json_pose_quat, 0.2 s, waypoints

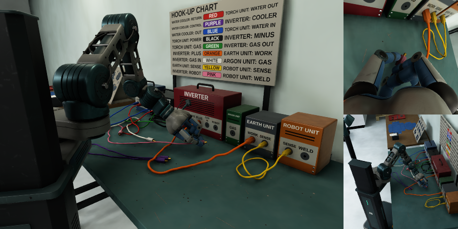R 173 -509 41, -27 -70 -66, -93 36 0, 12, tips 0 -13 158, -14 0 128, 0 18 157, 23 0 97. Base. Camera -619 -305 391, 95 -11 -28, -13 -99 -2
{"arm": {"position": [0.173, -0.509, 0.041], "rotation": [0.343, 0.517, -0.749, 0.234], "gripper": 0.012, "thumb": [0.000, -0.013, 0.158], "index": [-0.014, 0.000, 0.128], "middle": [0.000, 0.018, 0.157], "ring": [0.023, 0.000, 0.097]}, "base": [0.000, 0.000, 0.000]}

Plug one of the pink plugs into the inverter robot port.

{"arm": {"position": [0.183, -0.513, 0.059], "rotation": [0.315, 0.575, -0.710, 0.255], "gripper": 0.000, "thumb": [0.000, -0.012, 0.158], "middle": [0.000, 0.006, 0.152], "ring": [0.024, 0.000, 0.099]}}
